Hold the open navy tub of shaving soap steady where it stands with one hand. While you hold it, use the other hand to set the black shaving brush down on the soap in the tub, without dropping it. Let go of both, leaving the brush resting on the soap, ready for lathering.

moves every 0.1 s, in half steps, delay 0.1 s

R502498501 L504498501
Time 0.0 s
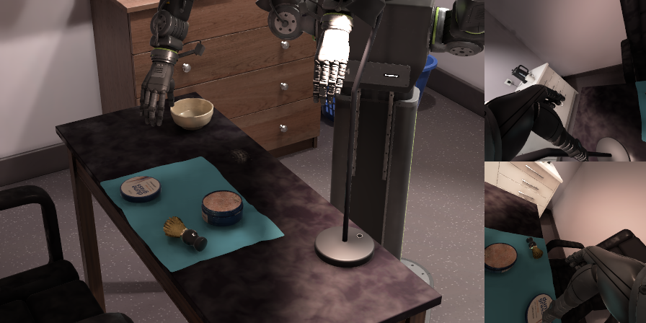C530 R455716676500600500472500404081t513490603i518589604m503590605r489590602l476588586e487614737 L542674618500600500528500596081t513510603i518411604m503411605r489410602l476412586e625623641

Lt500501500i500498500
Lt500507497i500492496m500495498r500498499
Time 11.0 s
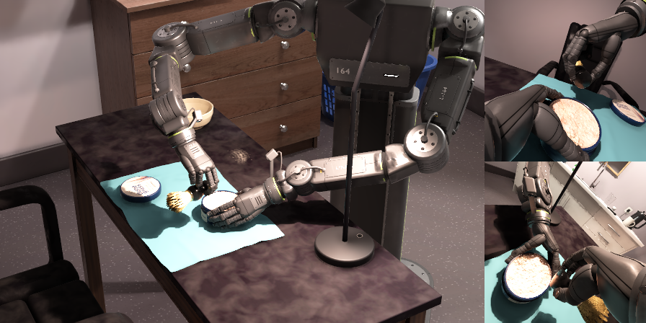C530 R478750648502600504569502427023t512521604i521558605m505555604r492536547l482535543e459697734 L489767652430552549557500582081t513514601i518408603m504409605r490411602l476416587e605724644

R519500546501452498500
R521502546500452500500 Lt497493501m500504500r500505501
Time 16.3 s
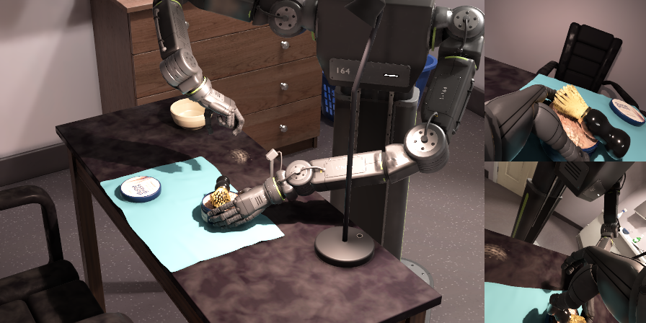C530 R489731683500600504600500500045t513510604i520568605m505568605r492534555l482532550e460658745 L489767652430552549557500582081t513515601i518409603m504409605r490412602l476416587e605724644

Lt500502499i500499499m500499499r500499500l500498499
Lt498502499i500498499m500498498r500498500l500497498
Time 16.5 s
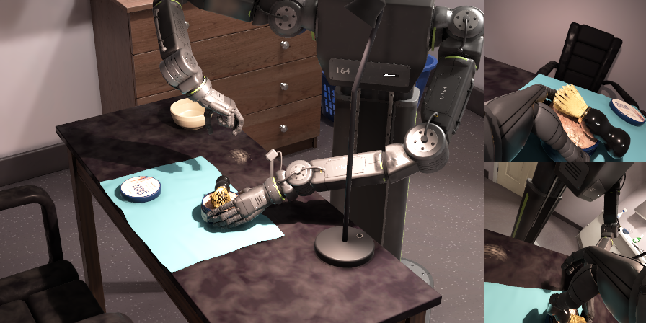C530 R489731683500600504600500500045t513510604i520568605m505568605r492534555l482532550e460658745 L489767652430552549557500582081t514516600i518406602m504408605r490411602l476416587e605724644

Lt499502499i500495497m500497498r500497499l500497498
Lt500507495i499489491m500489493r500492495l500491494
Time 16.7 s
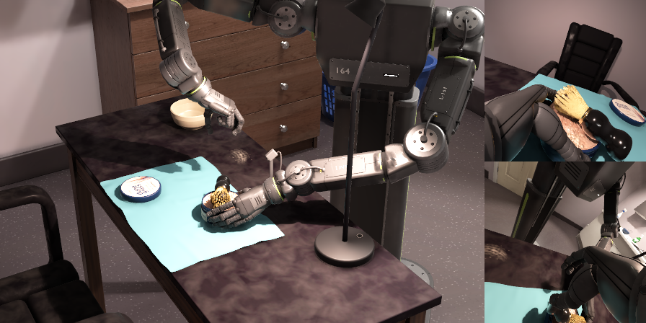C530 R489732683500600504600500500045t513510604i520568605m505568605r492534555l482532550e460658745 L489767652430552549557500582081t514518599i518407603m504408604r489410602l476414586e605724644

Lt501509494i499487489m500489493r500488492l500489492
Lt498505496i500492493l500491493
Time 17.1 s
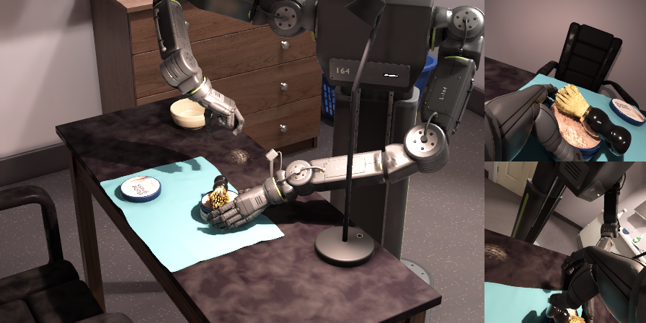C530 R489732683500600504600500500045t513510604i520568605m505568605r492534555l482532550e460658745 L489767652430552549557500582081t513526594i518395593m504397597r489399595l476403579e605724644

L515470492e517494484
L529446486
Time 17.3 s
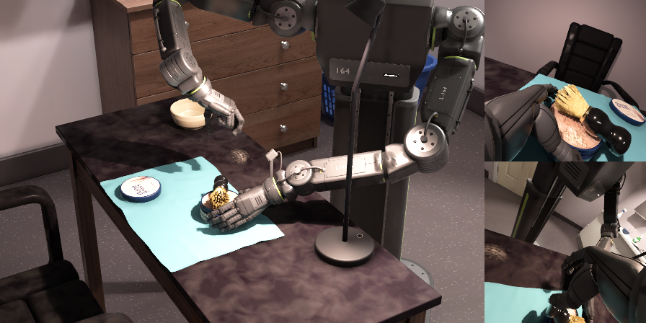C530 R489732683500600504600500500045t513510604i520568605m505568605r492534555l482532550e460658745 L489766652430552549557500582081t512526594i518395594m504396596r489395593l475400576e605724643

L546424485499500502500
L560410487
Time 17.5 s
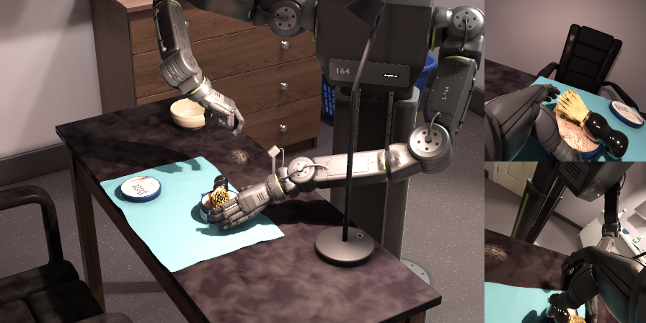C530 R489732683500600504600500500045t513510604i520568605m505568605r492534555l482532550e460659745 L491763651430552549557500582081t512525594i518396594m504396596r489395593l475399575e608723641

L571402493
L574404498e567440445
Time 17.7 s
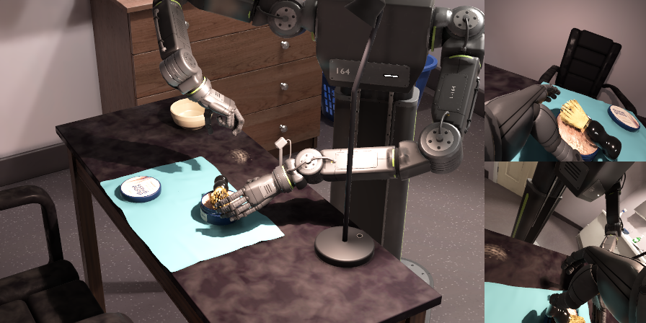C530 R489732683500600504600500500045t513510604i520568605m505568605r492534555l482532550e460659745 L496756650429552548556500583081t512525594i518396594m504396596r489395593l475399575e613720637

L573408502e563440452
L558428501
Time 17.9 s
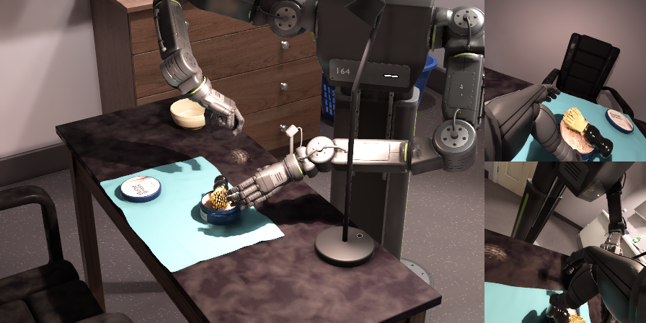C530 R489731683500600504600500500045t513510604i520568605m505568605r492534555l482532550e460658745 L502747649429552548556501583081t512525594i518396594m504396596r489395593l475399575e619716632

L535456501
hold
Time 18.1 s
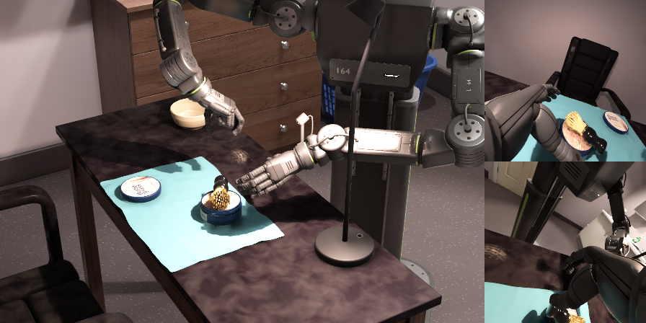C530 R489731683500600504600500500045t513510604i520568605m505568605r492534555l482532550e460658745 L508740649429552548556501583081t512525594i518396594m504396596r489395593l475399575e624711629

L506494502
hold
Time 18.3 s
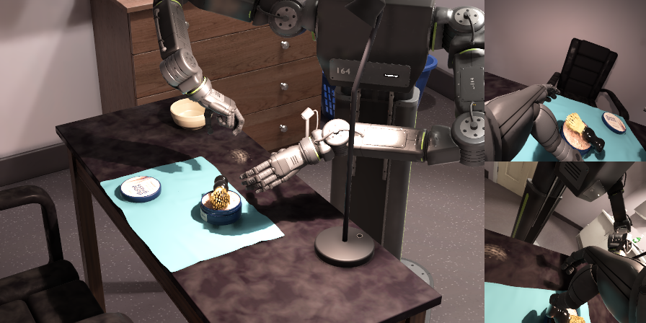C530 R489731683500600504600500500045t513510604i520568605m505568605r492534555l482532550e460658745 L509738649429552548556500583081t512525594i518396594m504396596r489395593l475399575e626710628

hold
hold
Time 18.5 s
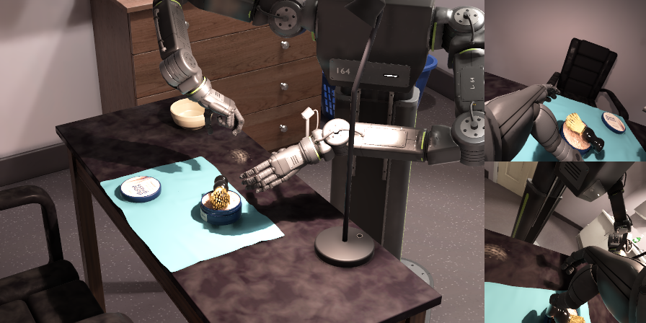C530 R489732683500600504600500500045t513510604i520568605m505568605r492534555l482532550e460658745 L509738649429551548557500582081t512525594i518396594m504396596r489395593l475399575e626709628

hold
hold
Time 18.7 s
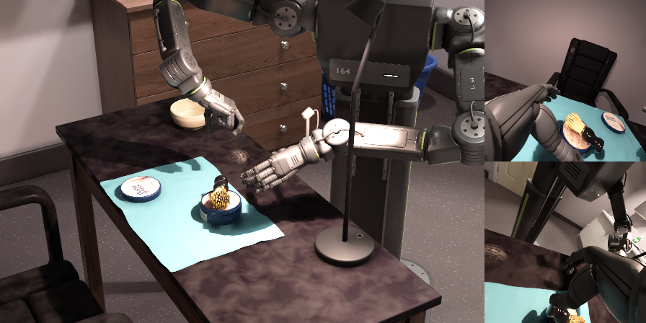C530 R489732683500600504600500500045t513510604i520568605m505568605r492534555l482532550e460658745 L509738649429551549557500582081t512525594i518396594m504396596r489395593l475399575e626709628

hold
hold
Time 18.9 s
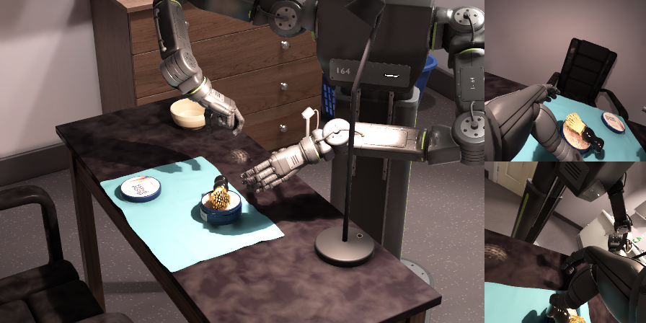C530 R489732683500600504600500500045t513510604i520568605m505568605r492534555l482532550e460658745 L509738649429551549557500582081t512525594i518396594m504396596r489395593l475399575e626709628

hold
hold
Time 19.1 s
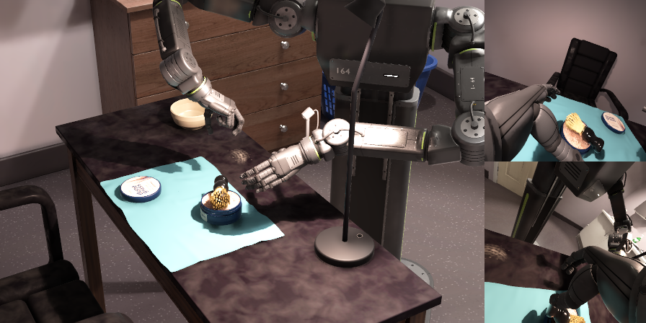C530 R489732683500600504600500500045t513510604i520568605m505568605r492534555l482532550e460658745 L509738649429551549557500582081t512525594i518396594m504396596r489395593l475399575e626709628

done
